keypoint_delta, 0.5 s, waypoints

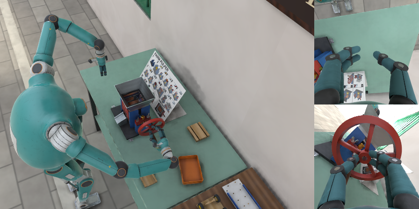R 32 1424 971, -46 -6 89, 56 -79 24, 22, tips 0 -26 151, 12 13 148, -12 13 148. L -321 1408 1434, 0 100 0, -29 0 96, 30, tips 0 24 145, 12 -22 146, -12 -23 146. Base. Camera 1581, 3 77 63, 100 -4 0

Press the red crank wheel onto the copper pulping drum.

R485535510499498498481522494t500521494i500486494m500487495 L499500501500500498500499498i500501500m500500500 B499500500
